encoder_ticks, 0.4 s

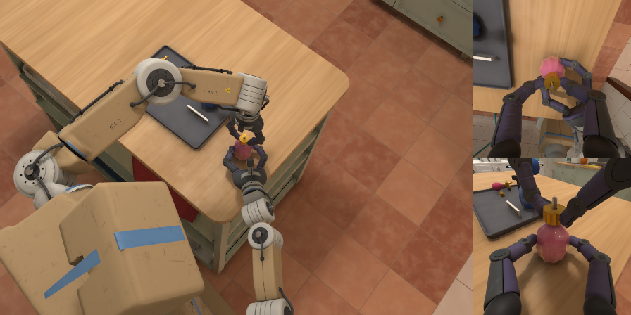R joints 38 -8 -59 59 -11 -13 118, 494 182 38, 51 79 -34, 84 -55 -1, 47, tips 0 -31 145, 0 33 146. L joints 108 5 -129 62 -64 32 -101, 496 186 91, -1 -1 -100, 35 -94 0, 20, tips 0 19 145, 0 -18 146. Torso joints 518. Base. Camera 44 -207 1298, 30 27 -91, 75 -66 5
2485,1957,1380,2721,1921,1902,3393,47,0,-31,145,0,33,146,3272,2103,584,2749,1325,2413,903,20,0,19,145,0,-18,146,518,0,0,2048

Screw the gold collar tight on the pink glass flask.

2485,1958,1380,2721,1920,1902,3393,32,0,-15,141,0,8,139,3292,2091,534,2766,1375,2443,357,5,0,2,137,0,10,133,518,0,0,2048
